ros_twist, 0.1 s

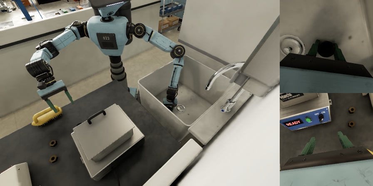R 671 -78 1009, 41 41 -82, 71 -71 0, 74. L 349 519 571, 21 1 -98, 7 -100 0, 45. Camera 1006 361 1554, -64 -9 -76, -12 99 -2

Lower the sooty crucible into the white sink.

right_twist: {linear: {x: 0.000, y: 0.000, z: 0.000}, angular: {x: 0.00, y: 0.00, z: 0.00}}
right_gripper: {position: 0.074}
left_twist: {linear: {x: -0.006, y: 0.007, z: 0.001}, angular: {x: 0.00, y: 0.00, z: 0.00}}
left_gripper: {position: 0.076}
